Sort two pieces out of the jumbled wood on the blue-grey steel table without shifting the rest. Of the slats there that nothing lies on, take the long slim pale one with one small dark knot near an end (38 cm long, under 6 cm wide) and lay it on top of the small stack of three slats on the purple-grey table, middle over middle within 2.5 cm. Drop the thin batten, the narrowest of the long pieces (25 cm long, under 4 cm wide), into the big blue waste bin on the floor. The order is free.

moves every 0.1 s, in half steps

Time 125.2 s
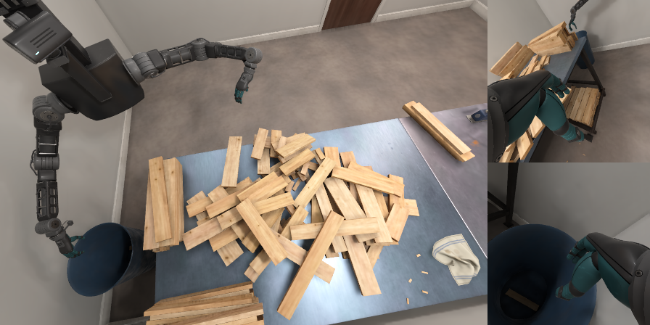C567 R238782241500600500525500403064t515507625i521586626m504586625r487586622e213710349 L486707450499600500558500581083t515502624i521404626m504404625r487404622e426672507

hold
hold
hold
hold
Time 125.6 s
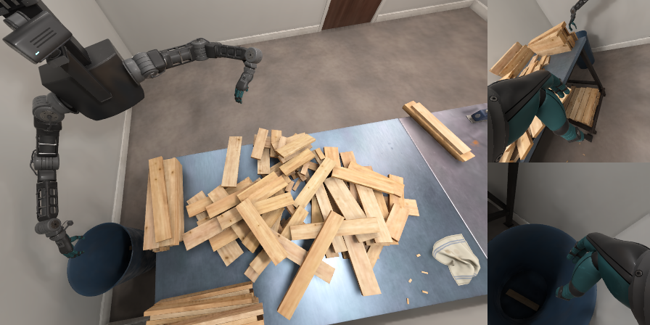C567 R238782241500600500525500403063t515507625i521586626m504586625r487586622e214710349 L486707450499600501558500581083t515502624i521404626m504404625r487404622e426672507

hold
hold
hold
hold
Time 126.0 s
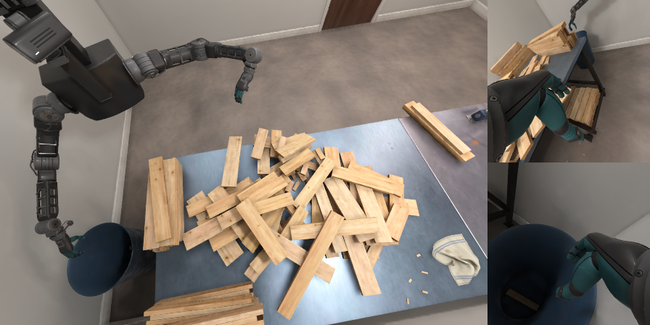C567 R238782241500600500525500403063t515507625i521586626m504586625r487586622e214710349 L486707450499600501558500581083t515502624i521404626m504404625r487404622e426672507

done
